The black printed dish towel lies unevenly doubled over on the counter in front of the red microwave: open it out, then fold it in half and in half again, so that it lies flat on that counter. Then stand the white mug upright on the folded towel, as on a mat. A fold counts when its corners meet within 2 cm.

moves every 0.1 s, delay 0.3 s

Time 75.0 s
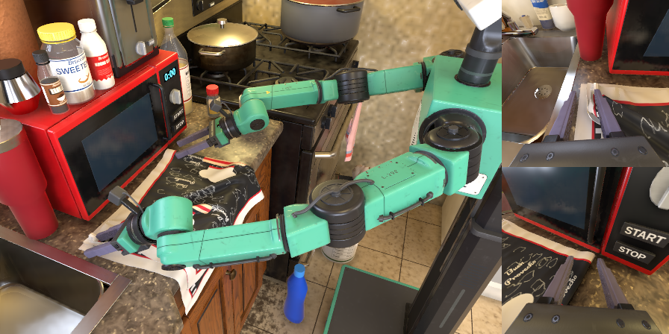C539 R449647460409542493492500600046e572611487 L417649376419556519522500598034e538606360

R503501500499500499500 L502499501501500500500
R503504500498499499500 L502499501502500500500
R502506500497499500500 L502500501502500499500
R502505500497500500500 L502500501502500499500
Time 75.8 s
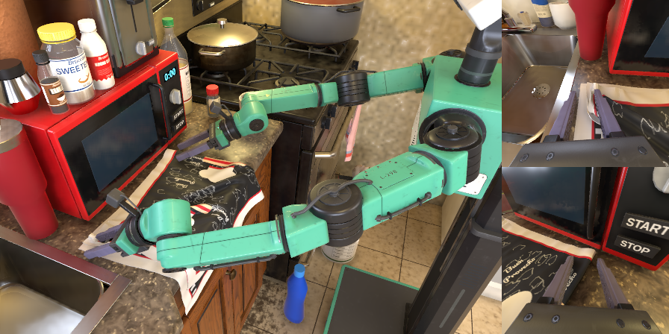C539 R448649460410542490491504600046e572612485 L417649376420556520522496597034e537607361

R503500501500500500496 L503500500500500500497
R503500500 L503500501
R503500499500500500487 L502500502
R503500496 L502500503499500500494
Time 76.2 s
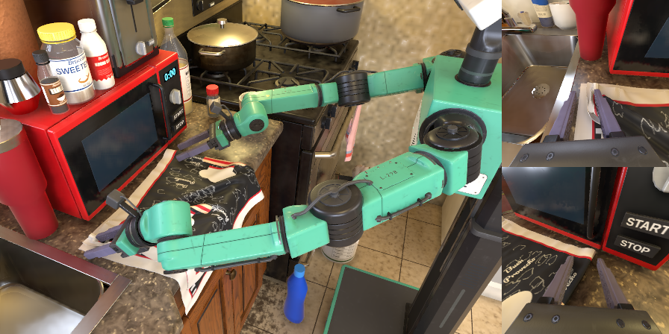C539 R448649460410542490491504600046e572612485 L417649376420556521522496597034e537608361

R503500495501500500490 L503500504499500500490
R503500494501500499490 L503500505500500500490
R503501494500500499490 L502500505500500500490
R503501494 L502500505
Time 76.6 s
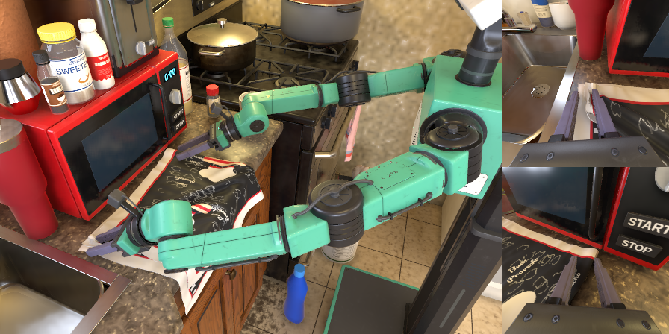C539 R449649459410542490491504600023e572612485 L417649377420556521522496597021e537608361

R503501496500500500493 L503500505500501499494
R503501496 L502500504500501499494
R503501497500500499495 L502500504
R503501498
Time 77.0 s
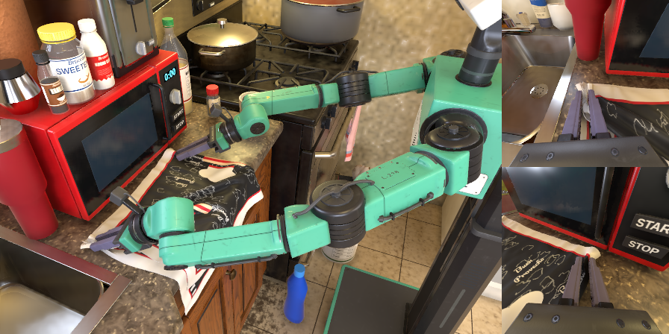C539 R449649456410542490491503600003e571612483 L417649379419555521522496597004e538607360

R503501498 L502500502
L502500502
hold
hold
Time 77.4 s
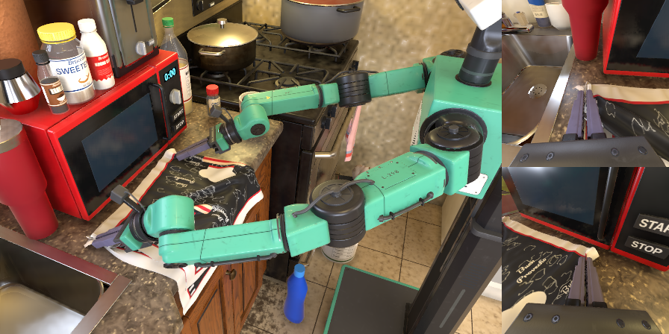C539 R449649455410542490491504600002e571612483 L418649380420556521523496597004e538607360

hold
R503498500501500500500 L502498501499500500500
R504496499 L502494501498500500500
R506491498502500500500 L503489502497500501500
R507487499503500500500 L504486501497500501500
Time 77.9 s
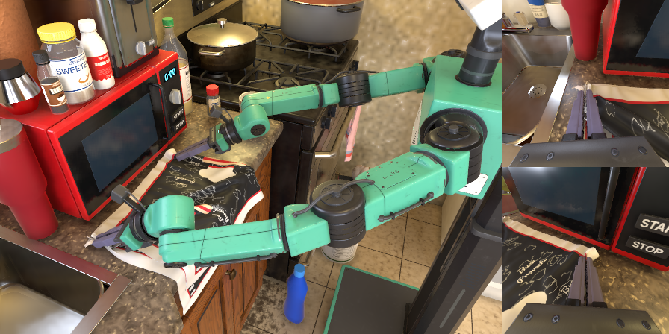C539 R449649455410542491491503600002e571611483 L418649380420556521523496597004e538607360

R506490500 L504488500
L503494501499500500500
hold
R502499500
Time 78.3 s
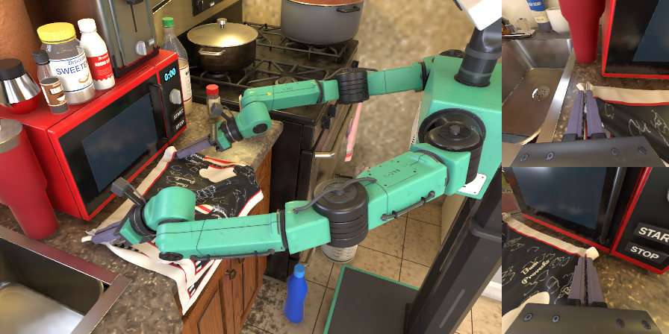C539 R450646454410542492491500600002e572611486 L418646380419556519523500597004e538604358

hold
hold
hold
R511491499500501501500 L509489500500500502500
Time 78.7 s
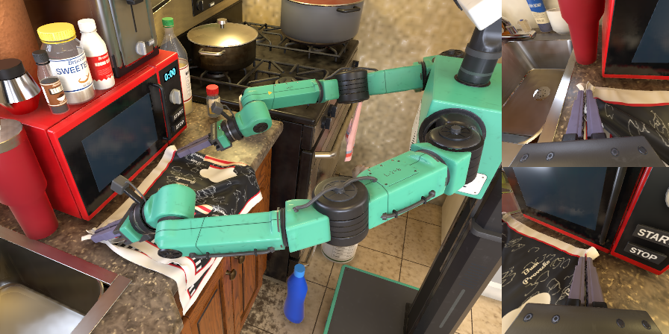C539 R450646454410543492491500600002e572611486 L418645380419556519523500597004e538603358

R518483497500502502500 L515480499501499503500
R520477499500502502500 L518473499502499505500
R517473501500502501500 L516469501502500506500
R513468502500502503500 L512463503501501507500
R510462504500502505500e501488513 L510458505502502509500
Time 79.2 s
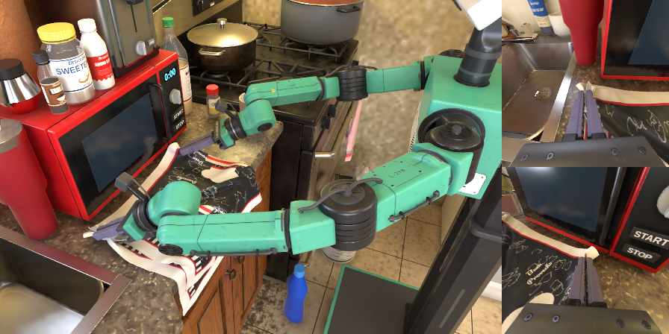C539 R453643454409541493492500600002e573611492 L421642380418554518522500598004e541600353

R509455507499502506500 L510451507503502511500
R509449508499503508500 L510445507503502512500e511490490
R508446508500503509500 L510442508503503513500
R507447507500503510500 L509444508503503513500
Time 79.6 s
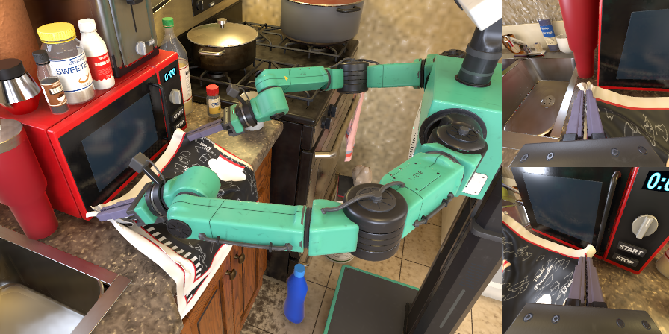C539 R459627454407536496495500600002e575607501 L426624380412542521523500597004e548595343

R505450507500503510500 L506448508503502511500
R503453507500503509500 L503451508503502510500
R501454508500503509500 L501453508503502510500
R499453508500503509500 L500452508502502510500
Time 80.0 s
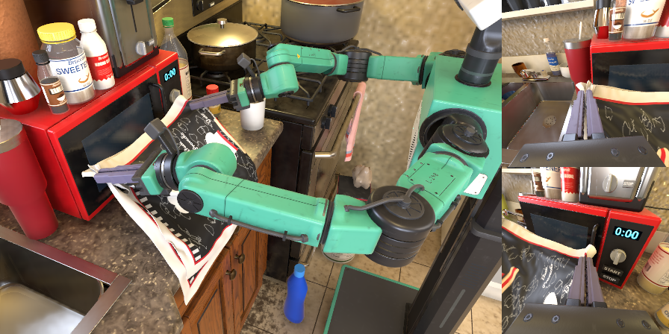C539 R462607457403525499499500600002e575603505 L429603383407526526526500596004e552593340

R497455508500502509500 L499454508502501509500
R495457509500502509500 L497458508503501508500
R494463508500502508500 L495463509502501507500
R494470508500502506500 L494470508501501505500
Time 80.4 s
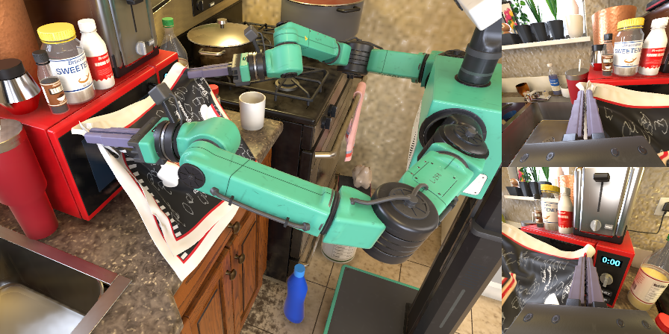C539 R462587460401512503503500600002e575597505 L429582386405511529529500596004e551591341

R493478508 L494478507501500503500
R493486507500500502500 L494485507501500502500
R492490508 L492490508
R491494508 L491494508
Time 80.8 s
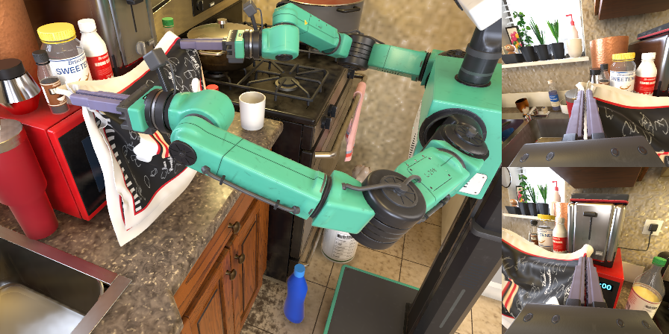C539 R459571464400501506506500600002e574592503 L426567389405501531531500595004e547589345

R495497505 L495496505
R500498502
hold
hold
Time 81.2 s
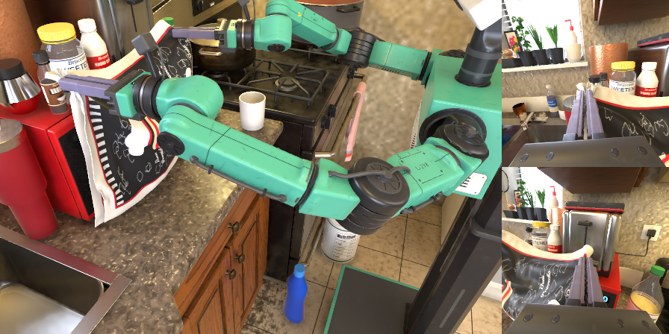C539 R454567466400500506506500600002e574589500 L422562392405500531531500595004e543587350

hold
hold
R501500502 L501500502
R500500501
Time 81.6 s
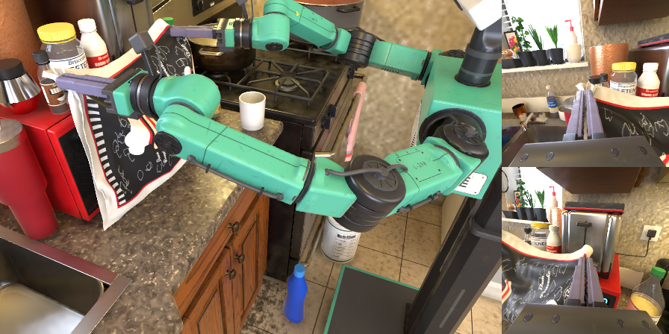C539 R454566467400499506506500600002e573589499 L422562392405500531531500595004e543587351

hold
hold
R503499501
hold
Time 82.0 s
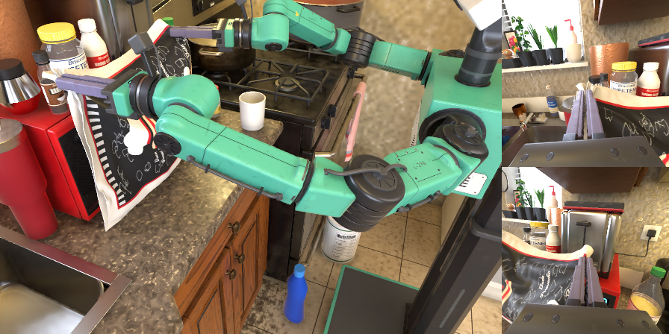C539 R453567467400500506506500600002e573589499 L421563393405500531531499595004e543587351

hold
hold
hold
hold
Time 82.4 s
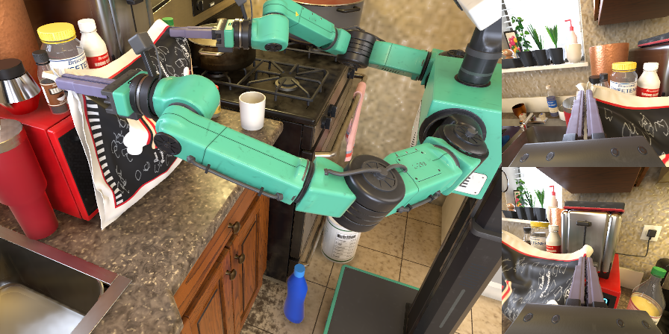C539 R453567467400499506506500600002e573589499 L421562392405500531531500595004e543587351

hold
hold
hold
hold
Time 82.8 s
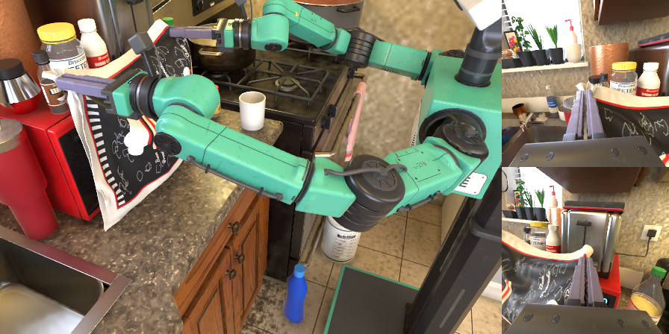C539 R453567467400500506506500600002e573589499 L421562392405500531531499595004e543587351

hold
hold
hold
hold
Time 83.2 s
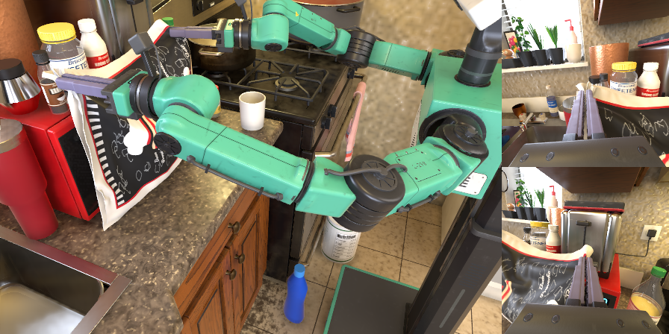C539 R453567467400499506506500600002e573589499 L421562393405500531531500595004e543587351

hold
Re499496498
R502499500e502487499 Le499497501
Re504478500
Re505475499
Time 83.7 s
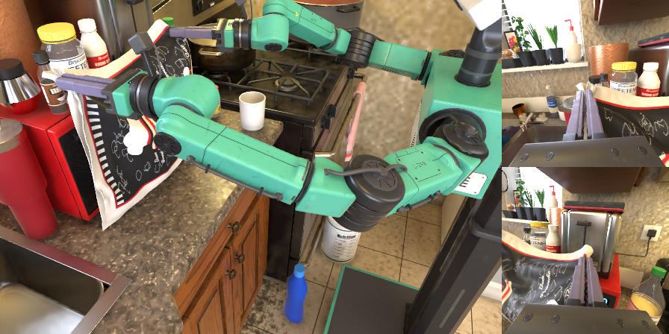C539 R453567467400499506506500600002e573589499 L421562393405500531531500595004e543587351

Re505475496
Re505476493
Re506477491
Re506478489
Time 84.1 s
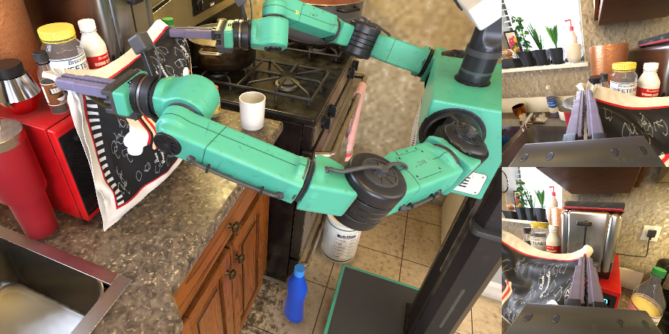C539 R453567467400499506506500600002e575581500 L421562393405500531531499595004e543586351

Re506479486
Re505480484
Re505482483
Re505485481
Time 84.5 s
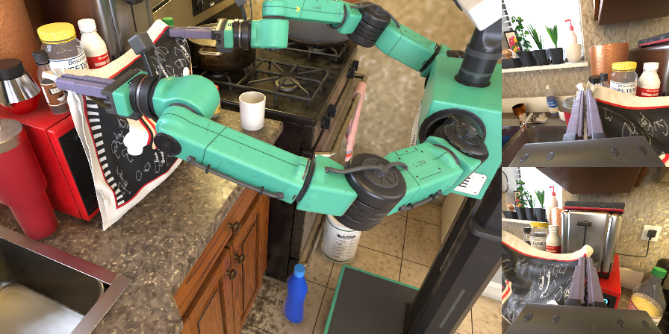C539 R453567467400499505505500600002e578571497 L421563393405500531531500595004e543586351

Re505487480
Re504489479
Re504491477
R503500502501501501500e503494478 L503498502500500503500
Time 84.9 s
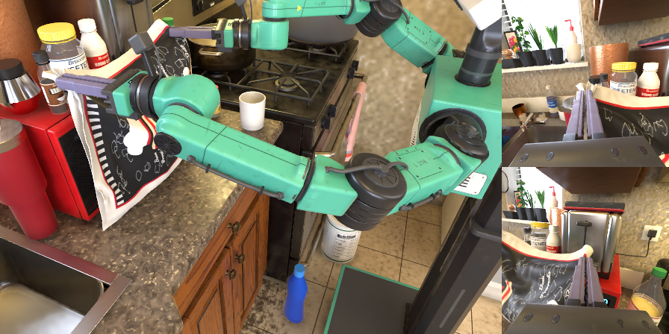C539 R453567467400499505505500600002e581561488 L421563393405500531531500595004e543586351

R502498503501501504500e500498484 L502496502502500509500
R501498503501500507500 L502495504504501514500
R501498502500500509500 L502494506504501515500
R501498501500500508500 L501495504503500513500
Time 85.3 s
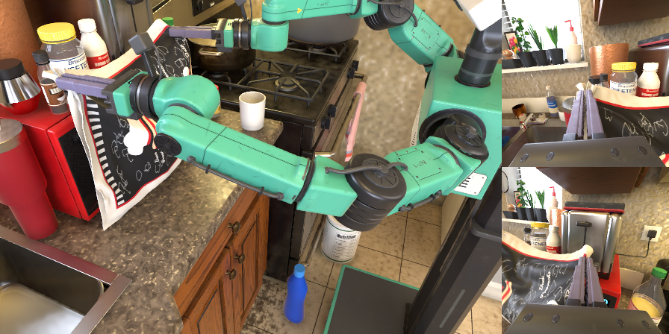C539 R453567467400499505505500600002e583557481 L421562393405498531531500595004e543587351

R501497501500501506500 L502494503503499511500
R502497501500501506500 L503496498503499510500
R503497500500500506500 L504495498503499510500
R502497501500500506500 L503497496504499511500
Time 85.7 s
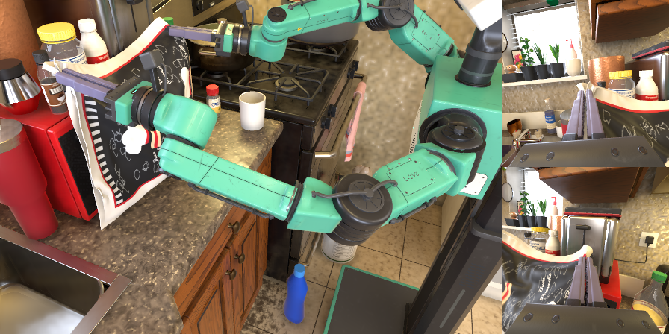C539 R453566467401488505505500600002e582558480 L421560395408479532532501595004e540599353

R501497502501500508500e493510496 L502496497505499514500
R501498502501500510500e493511486 L500499499506499516500
R502497501500500509500e495509483 L500501502505499513500
L502499503503499507500
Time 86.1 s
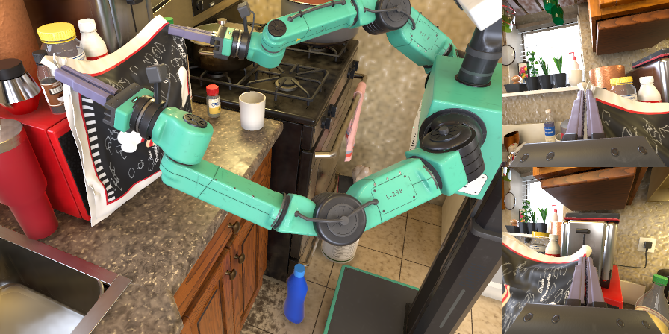C539 R452565467402480505506500600002e581560480 L421559393412464530532501595004e537615367

R504497499
hold
L504497501500500501500
hold
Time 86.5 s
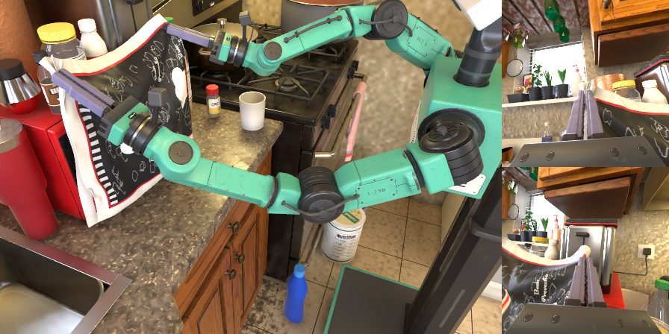C539 R452565468405469505505500600002e579563476 L420560393419448526531500595004e535620386

hold
L502498501
hold
hold
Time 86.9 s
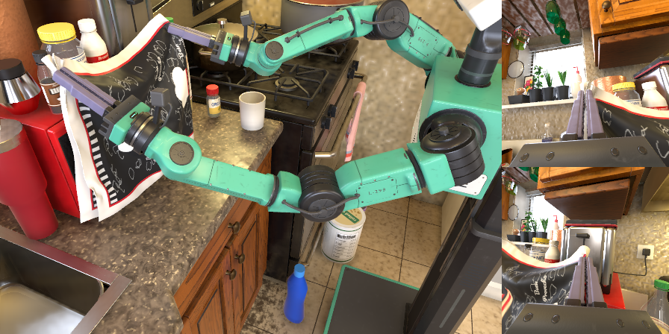C539 R452564467405469505505500600002e579563476 L421559393419447526531500595004e535620387

hold
hold
hold
R502499501
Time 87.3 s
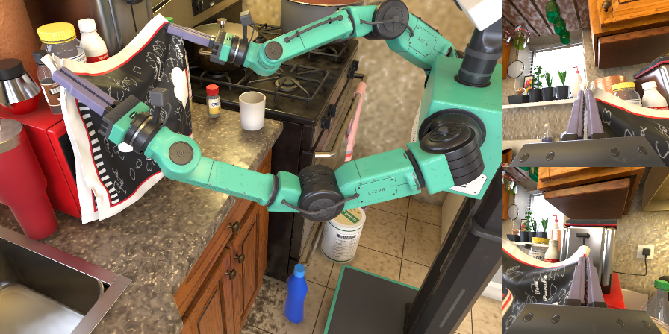C539 R452564467405469505505500600002e579563476 L421559393419447526531500595004e535620387

hold
hold
hold
hold
hold
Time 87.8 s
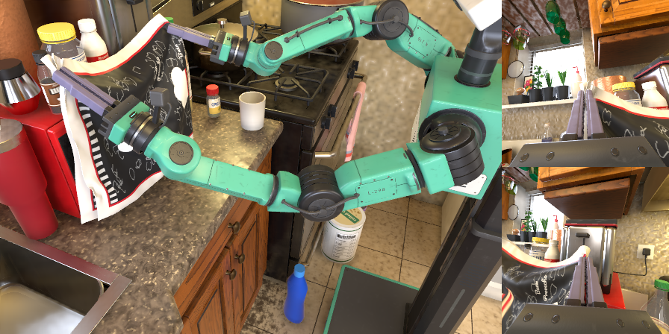C539 R452564467405469505505500600002e579563476 L421559393419447526531500595004e535620387

hold
hold
hold
R497499504500500497500 L497499502
R493500506500500494500 L492499505500501500500
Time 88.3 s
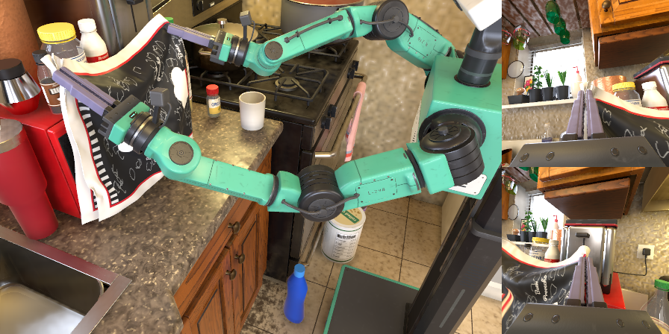C539 R452564467405469505505500600002e579563476 L421559393419447526531500595004e535620387

R492500507499500493500e496506505 L492498506
R494500507499499493500e496505507 L494498505
R497499506500499494500e497504505 L496498503
R498499504500499495500e497505502 L497498503
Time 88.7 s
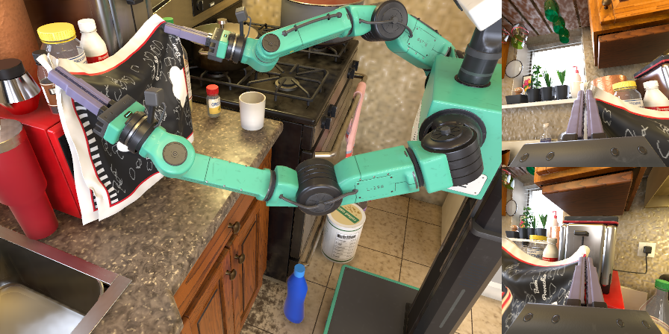C539 R450565469403475505505500600002e579563476 L418559394420447527532500595004e534617388

R499499503500500496500e496506502 L498499502
R499500502500500497500e497506502 L499499502
R500500502500499498500e497505502 L500499502
Re498504503 L501499502
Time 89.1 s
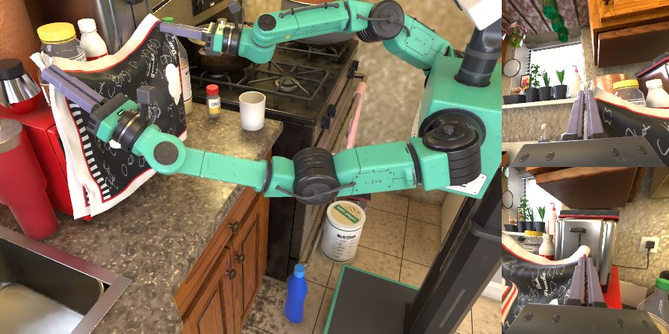C539 R447565471402483504504500600002e578564478 L415559395420447527531500595004e533612390

R503501502500500499500 L503501501
R504502501 L504502500
R505504500e499503506 L505503499
R507506499e499502509 L507504498
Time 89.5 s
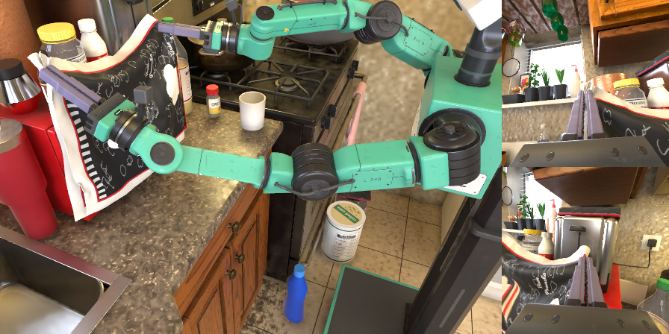C539 R446565471401486503503500600002e577565480 L414560396420447527531500595004e532609391

R511507498e502498511 L511506497
R516508496e505493512 L517508495
R522509493 L522509492
R526510490 L526510490
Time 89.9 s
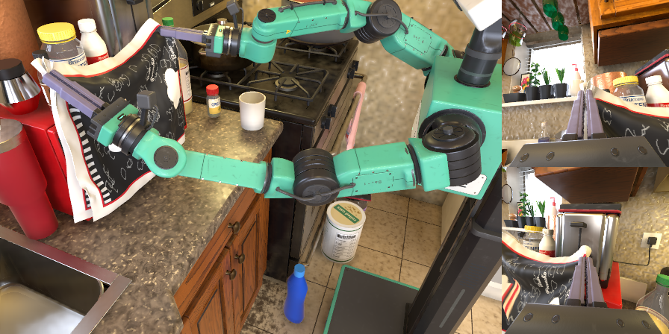C539 R447568471401486504504500600002e578565482 L415562395419447527531500595004e533612390

R526510490 L527510490
R525510491500500499500 L526509491500500500500
R524510492500500498500e509490502 L524509491499500498500
R524510492500501497500e509489499 L525508491499500498500
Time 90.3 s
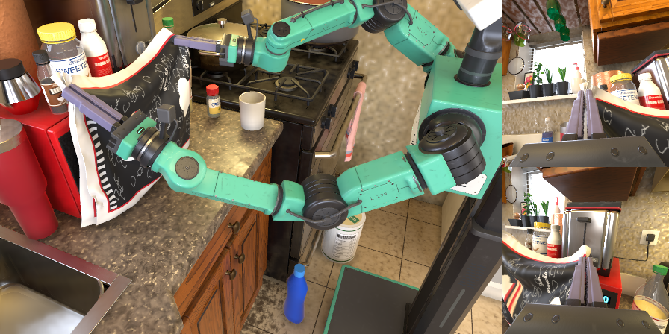C539 R458573466401486503503500600002e583559489 L425567391419448527531500595004e539629385

R523510491500501497500e508491500 L524508491499500497500
R522510492499501497500e506493501 L523509491498500497500
R520511494500500497500e505495500 L521511493498500496500
R518513495500500497500e504496500 L519512494499500495500
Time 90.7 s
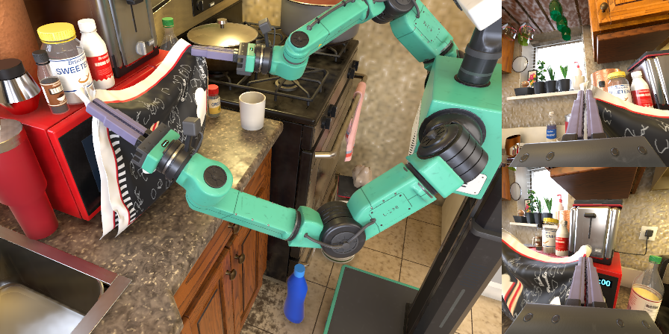C539 R466577463401489503504499600002e586555490 L434571387417451527531500595004e545636377

R518514494500500497500e503497499 L518513494498501495500
R518514494500501497500 L517513493498501494500
R517515494500501496500 L517514493498500493500
R516515494500500496500 L517514494497500493500
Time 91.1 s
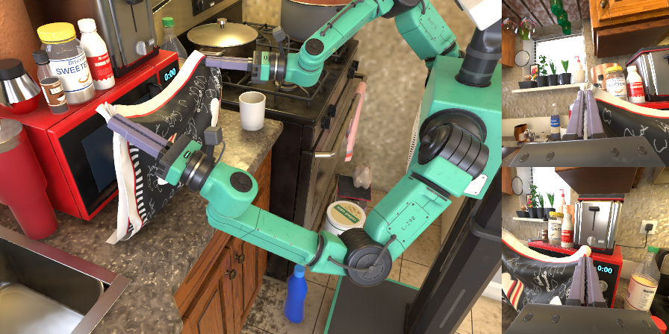C539 R475583459400494503503500600002e590552490 L443578383414458528531500595004e557640360

R516516495499500496500 L516515495497500492500
R515517496499500496500 L515516495497500491500
R514518496500500495500e500499496 L514517495497500490500
R514519495500500495500e500499495 L513518496496500489500
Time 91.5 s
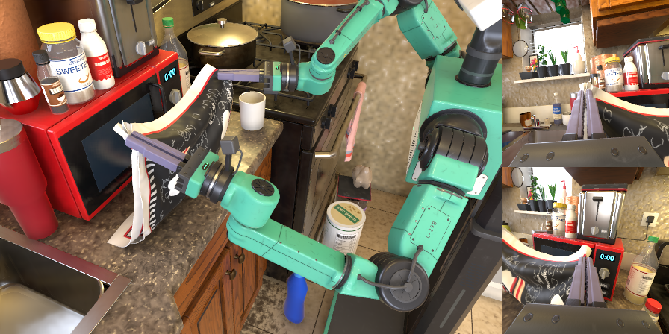C539 R481589456400499504504500600002e591551491 L449584380410468529531500595004e565636348

R513519495500500495500e498501496 L513518496496500489500
R512520496500500495500e497502497 L512519497496500488500
R511520498500500495500 L510520498496500487500
R509520498500501495500 L509520499496500487500
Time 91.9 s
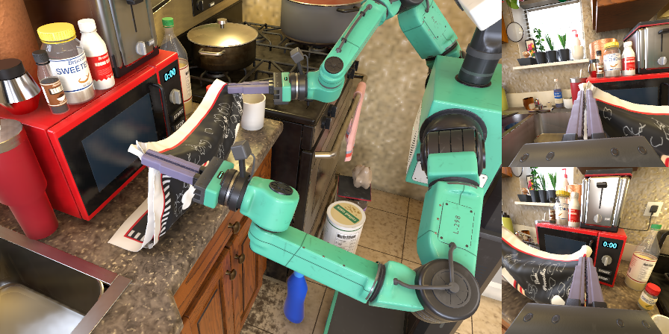C539 R487598454400506503503500600002e591550490 L455592378406484531531500595004e574623333

R506512499 L506513500497500492500
R503503499500500499500
L501500499
R501499501
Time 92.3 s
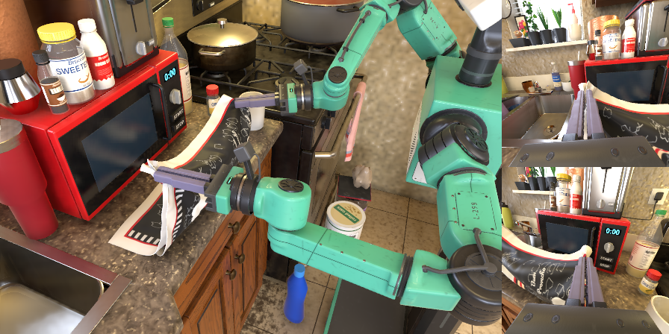C539 R490606452401513504504500600002e590551489 L459600377405502532532500595004e580608327

hold
hold
hold
hold
hold
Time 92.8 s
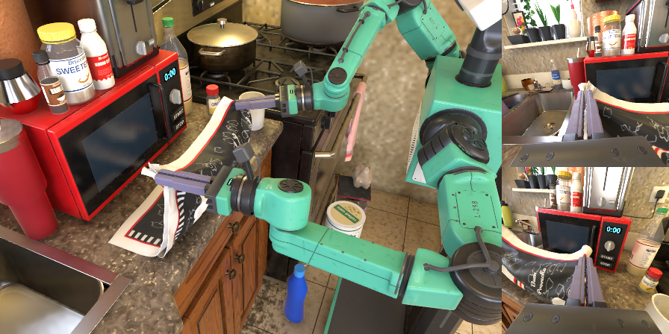C539 R490607452401514504504500600002e590552489 L459601377405503531531500595004e581607326

R502504500500500499500 L501504498500500503500
R502510500 L501511498501500506500
R501513500499500498500 L499515500502500506500
R500514500499500497500e495505496 L497516503502501504500
R500514501500500497500 L497515504501501503500
R500514501500500497500 L496515503500501502500
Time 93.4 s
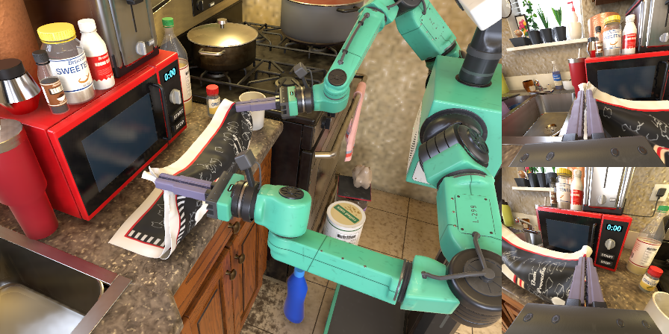C539 R491609452401515504504500600002e589553489 L459604376405499531531501595004e581614328

R497515502500500497500 L493517503499501500500
R492515503500499496500 L489518505499501497500
R487516505500498495500 L485519506499500495500
R484516507500498494500e492509500 L482520507498500493500
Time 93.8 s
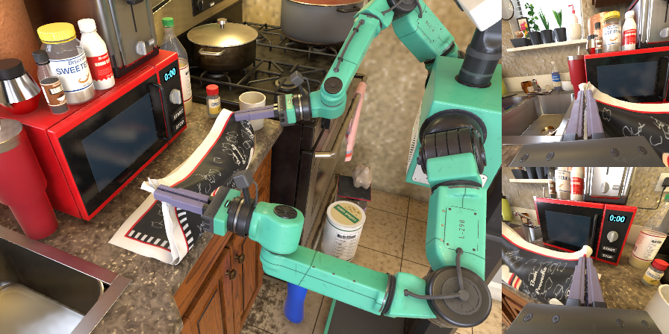C539 R490616452402520503504500600002e586556489 L456612377405494532532500595004e579630336

R483515507500498494500e492509498 L481519507497500492500
R484515506500499494500e492510498 L483518506497500491500
R487514505500499495500e493510498 L486517505497499491500
R489513505500499496500 L488515505497499490500
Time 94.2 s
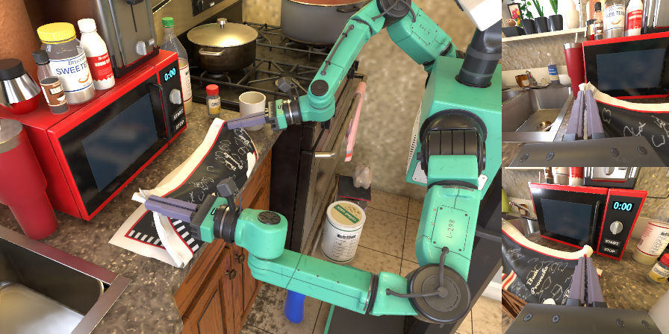C539 R484623454403526501502500600002e583559489 L449620380405501532532500595004e574628336

R491511504500499496500 L490513504496499490500e481468498
R493510504500499496500e494512506 L492511502496498490500e484473501
R494509503500499497500e493515510 L493510501497497490500
R493509504500499497500e494514508 L494510499497496490500
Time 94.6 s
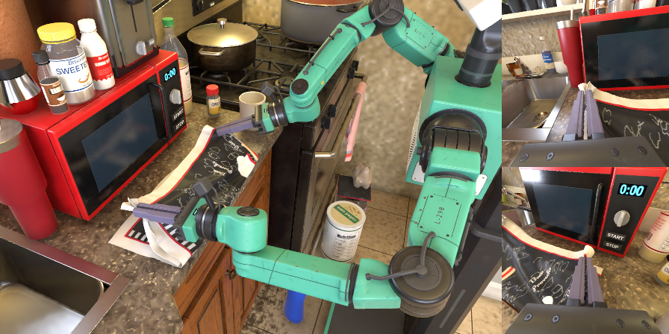C539 R477630456406534500500500600002e580563488 L442628383406515532532500595004e565617335

R493509503500500497500e494514505 L494513500496496488500
R494510503500500497500e494513502 L494514502496496486500
R495509503500500497500e495512502 L496513504496496486500
R498505502e497507500 L500508505497498490500
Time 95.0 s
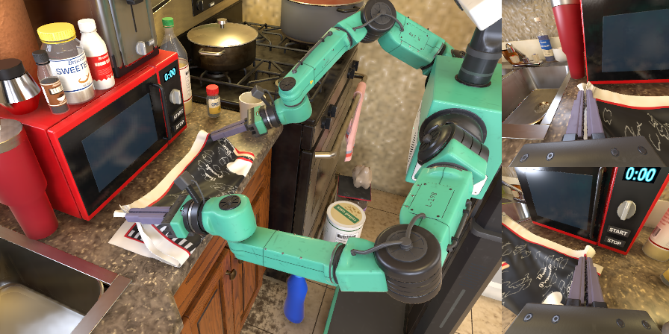C539 R473635458408539499499500600002e577570492 L437634383409532526528500596004e557607337

hold
hold
R502498500
hold
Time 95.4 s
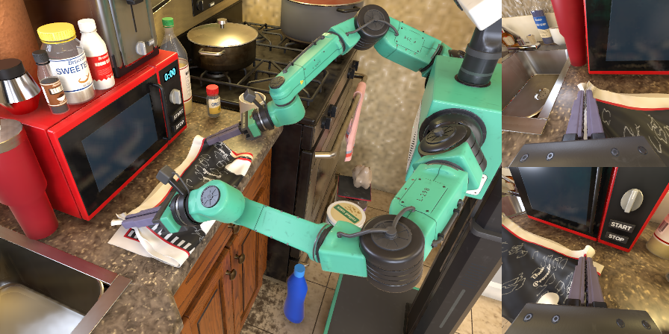C539 R470638458410543499499500600002e576572492 L435639384414547521524500597004e554607339

hold
hold
L501499500
R502499501
